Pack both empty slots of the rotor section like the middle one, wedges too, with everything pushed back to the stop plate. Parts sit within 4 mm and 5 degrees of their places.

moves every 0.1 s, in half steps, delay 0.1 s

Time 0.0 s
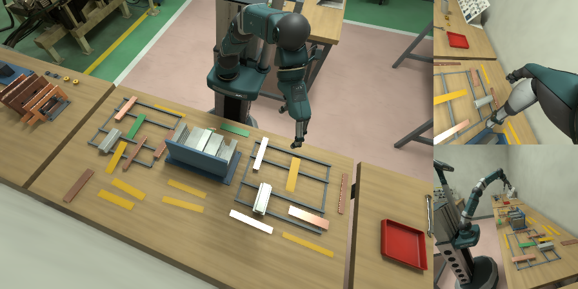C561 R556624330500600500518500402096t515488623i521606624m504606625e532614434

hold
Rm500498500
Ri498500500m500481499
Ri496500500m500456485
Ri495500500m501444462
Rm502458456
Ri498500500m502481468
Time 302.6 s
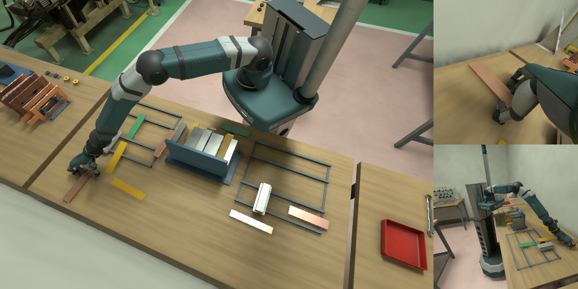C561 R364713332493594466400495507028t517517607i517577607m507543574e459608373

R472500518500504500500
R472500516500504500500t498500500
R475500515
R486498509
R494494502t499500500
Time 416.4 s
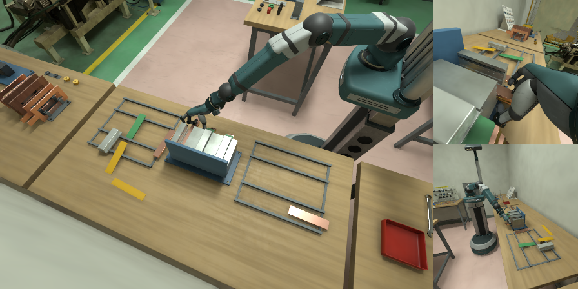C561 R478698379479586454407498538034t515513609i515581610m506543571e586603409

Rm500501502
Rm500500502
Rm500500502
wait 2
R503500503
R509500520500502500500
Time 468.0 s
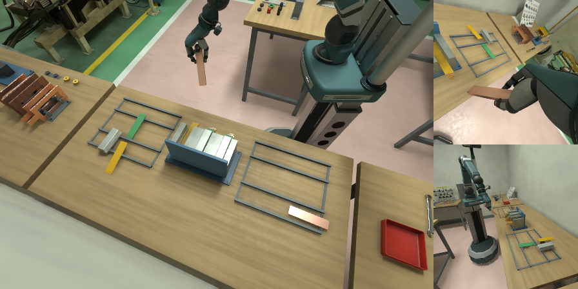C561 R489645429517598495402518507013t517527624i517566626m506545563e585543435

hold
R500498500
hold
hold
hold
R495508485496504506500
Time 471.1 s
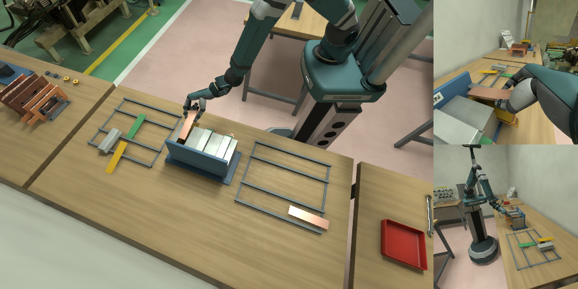C561 R479677380467572440408489537014t516527624i516565626m506545563e561565415

R503540501492504503500
R503548501491504503500
R502546499491504505500
R503532501493504504500
R503516501495502504500
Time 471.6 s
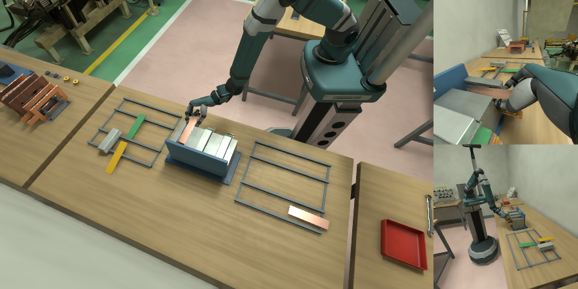C561 R479687380463567436410490541014t516527624i516565626m506545563e555573413

R503504501498500501500
R502500499502498499500
R500498500504498499500
R502498499506498498500
R502498499507496496500
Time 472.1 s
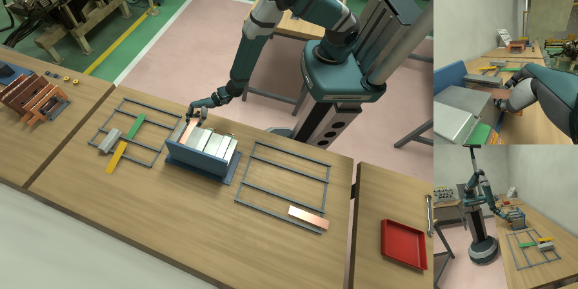C561 R479689380463568436409489541014t516527624i517565626m506545563e554576413

R501500497507496496500
R500504500502498499500
R500510500498500501500
R503512501496502499500
R500512500496502495500
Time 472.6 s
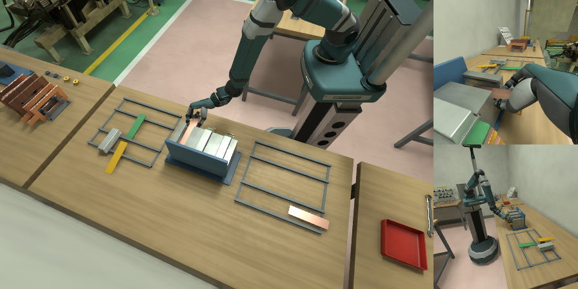C561 R479690380465570438409490539014t516527624i517565626m506545563e554576413

R498510501501502489500
R496508501504500486500
R498502501505500490500
R499500503
hold
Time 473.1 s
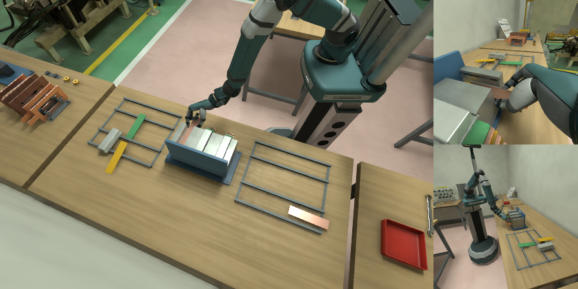C561 R479693380471573439408497540013t516527625i517565626m506545563e553576413

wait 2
Rt504524492i502477492
R500500500t502512497i500488497
Rt500500501i501500500
Rt500498500i501502500
Rt500496500i501504500
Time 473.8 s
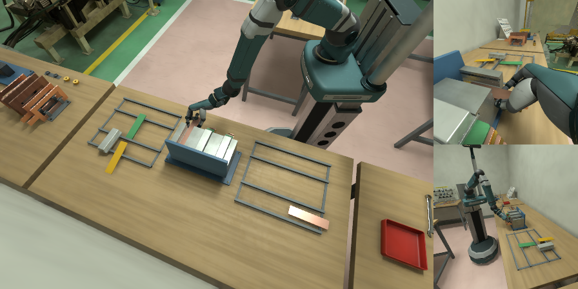C561 R479693380470573439408496540015t516526625i515566626m506545563e554576413

Rt500491499i500510500m500499503
Rt500491499m500499507
Rt499495500i499506500m500498507
Rm500499507
Rm500500505
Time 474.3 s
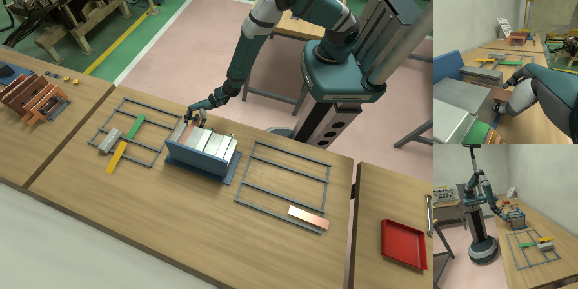C561 R479693380471573439408497540029t516516624i516577626m506543568e553576413

Rt500501500m500501504
hold
hold
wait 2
R506498513
R515498533500504500500
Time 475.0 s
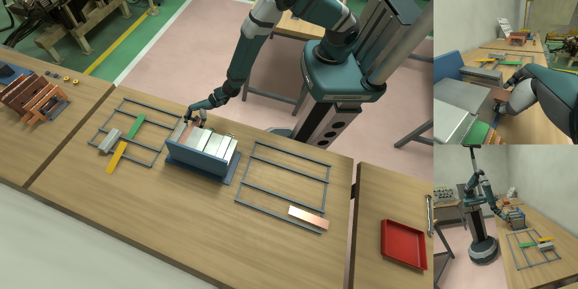C561 R479693380471573439408497540028t515517625i515577626m506544574e553576413

R525500557500508500500
R531500576500512500500
R523498581500514500500
R499496574500514500500
R478496547500510500500
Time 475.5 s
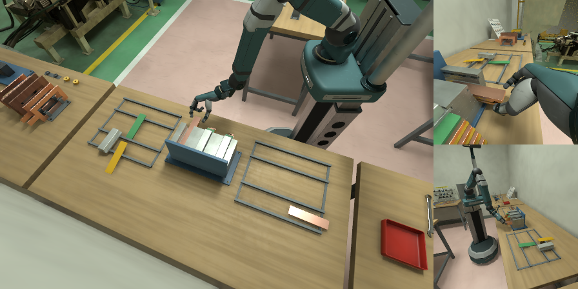C561 R484692394465574442412496547028t515517625i515577626m506544574e554573419

R466496507500502500500
R470498478
R478500465500494500500
R483498468500494500500
R487496475
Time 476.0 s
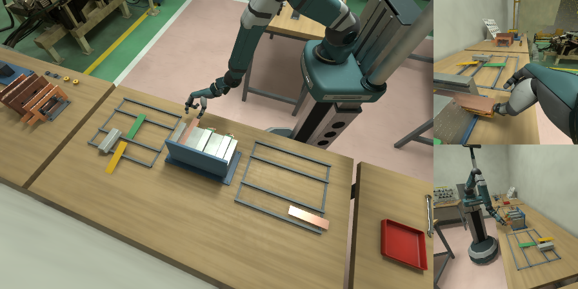C561 R478692396464573442413496549028t514517625i515577626m506544574e553574420

R489494480500496500500
R492496484
R494498487500498500500
R497500491
R498500494t503500500
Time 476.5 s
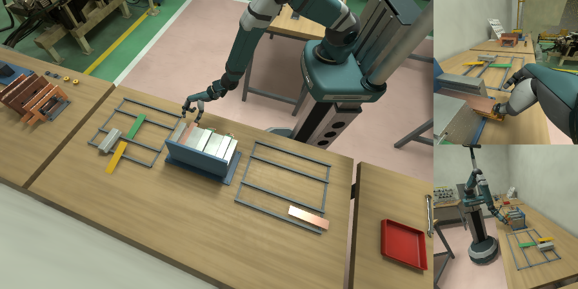C561 R476691391466574441411496546028t514517624i515577626m506544574e553574418

hold
Rt505499500
Rt506498500
Rt507498500
R501494504t507497501
R508482512502500499500t508497501
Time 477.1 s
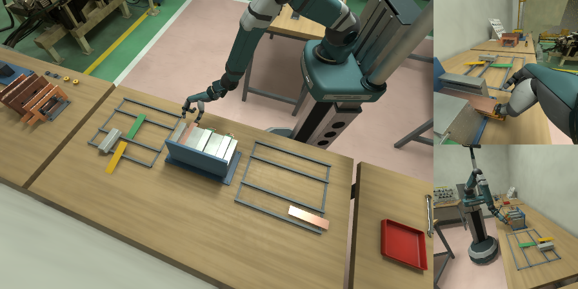C561 R476691390467574441411497546027t512518623i515577626m506544574e553574418

R516464497505496496500t508497501
R523448461506488494500t504499500
R527438428506482492500t498501500
R530440412506480487500t496501500
R535444408508480487500t496501500
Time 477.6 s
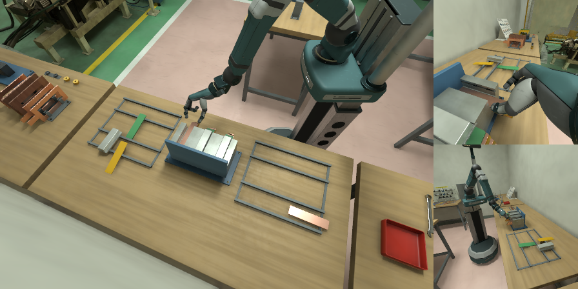C561 R481680381475578442407499538029t518516624i515577626m506544574e560565416

R539450407508478487500
R544454403509478489500
R548456402509476489500
R545460413509478489500
R540466430507482489500
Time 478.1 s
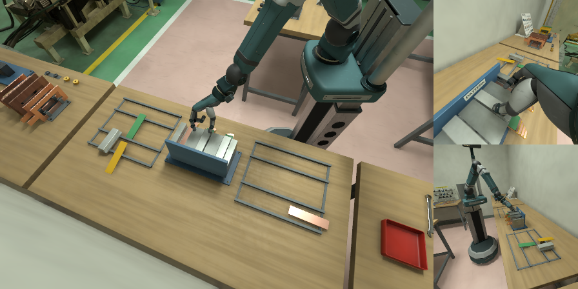C561 R492668358495584446402507519029t515517624i515577626m506544574e572556410

R529476453504488494500
R515490476
hold
hold
R501500497
hold
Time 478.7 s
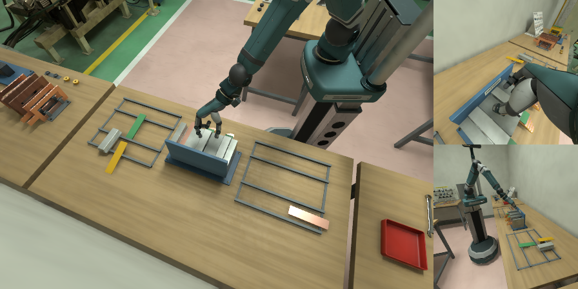C561 R497664350502585448401510513029t515517624i515577626m506544574e577553407

hold
B505500499
B513500498
B524500498
B533500498
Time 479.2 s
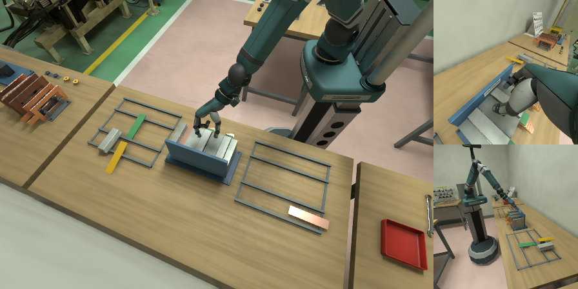C561 R495664351501585448401510513029t515517624i515577626m506544574e574553407

B542500497
B550500496
B558500495
B563500493
B567500492
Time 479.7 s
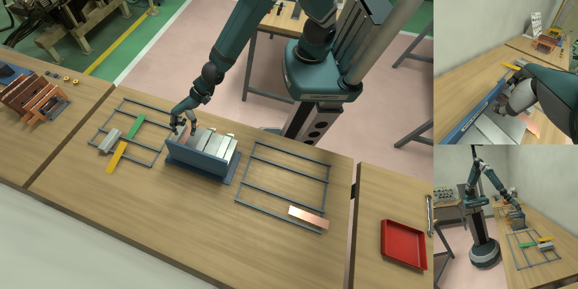C561 R471664354501585448402510514029t515517624i515577626m506544574e552553409

B571500491
B573500491
B573499490
B572499491
B571500492
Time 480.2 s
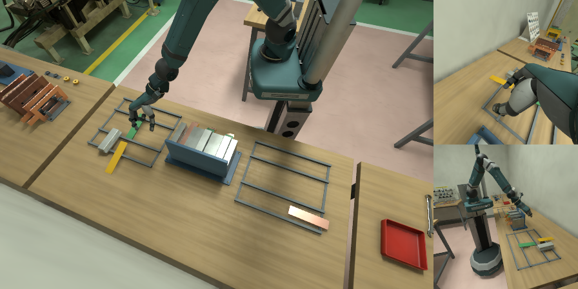C561 R432664361499585448402510518029t515517624i515577626m506544574e515553414

B566500494
B561500492
B555500492
B548500494
B539500495
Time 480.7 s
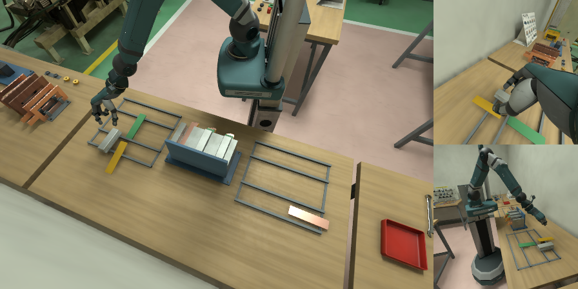C561 R397664368498585448403510520029t515517624i515577626m506544574e481553419

B530500496
B520500497
B510500499
hold
hold
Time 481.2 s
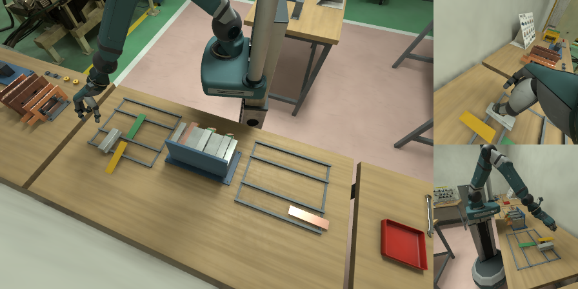C561 R382664371498585448403510521029t515517624i515577626m506544574e467553421

hold
hold
hold
hold
R507520489502498499500
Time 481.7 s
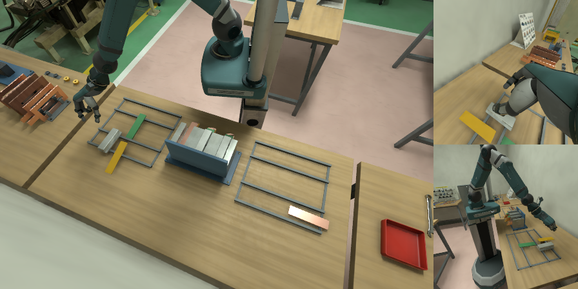C561 R383664371497585448403510521029t515517624i515577626m506544574e467553421

R512542479503494497500
R518566467504492494500
R524576458504490494500
R529586455504488494500
R528586457504488494500
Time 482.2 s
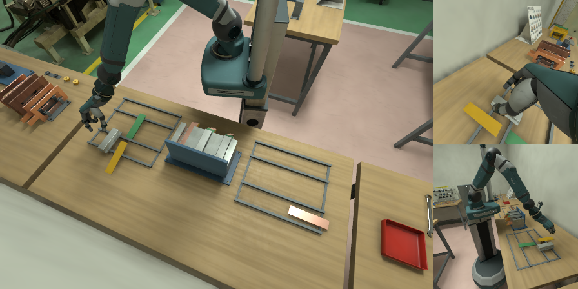C561 R387676365503587450402513516029t515517624i515577626m506544574e462560416

R527580460504490494500
R524570465503490497500
R519550475503492497500
R512530485
R506514494
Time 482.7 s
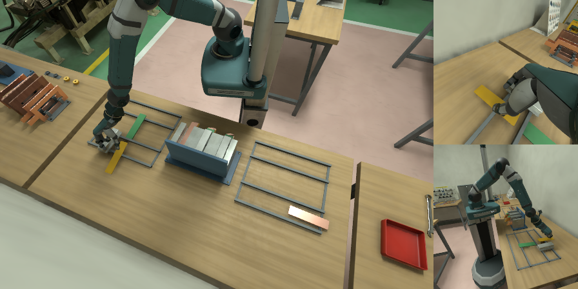C561 R393695356511588454402516508029t515517624i515577626m506544574e457571407

R503506497
R502502499500500500500
hold
R500498500
hold
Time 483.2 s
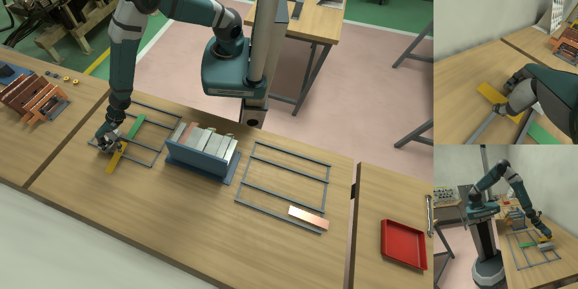C561 R394697355512588454402517507029t515517624i515577626m506544574e456573406

hold
hold
hold
R499500503
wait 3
R500526500
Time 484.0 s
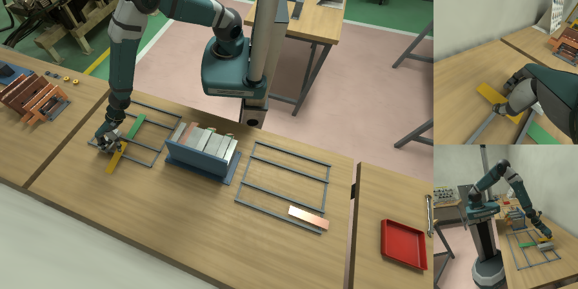C561 R394697355512588454402517507029t515517624i515577626m506544574e456573406

R498548501
R497552499
R500536500
R503518501
R504506501
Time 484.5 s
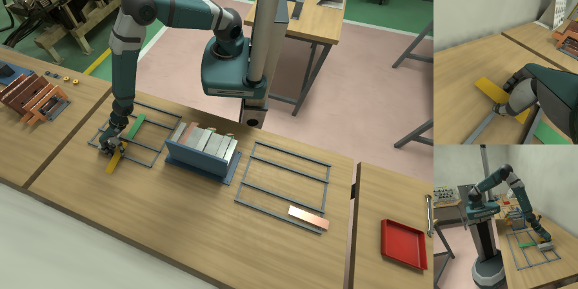C561 R394706355512588455402517507029t515517624i515577626m506544574e453579404

R513500496500498500500
R525500492500496500500
R528498491500496500500
R528500491500496500500
R517496494
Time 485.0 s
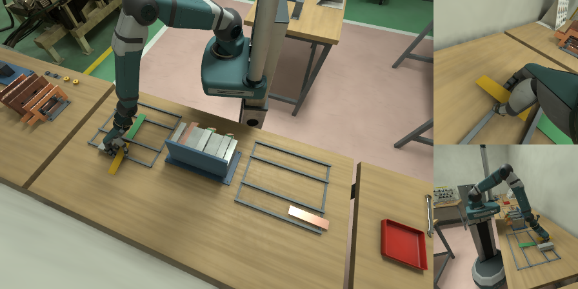C561 R398706353513588455402517505029t515517624i515577626m506544574e454579402

R506492498
R498476501
R498464501
R498464501
R500474500
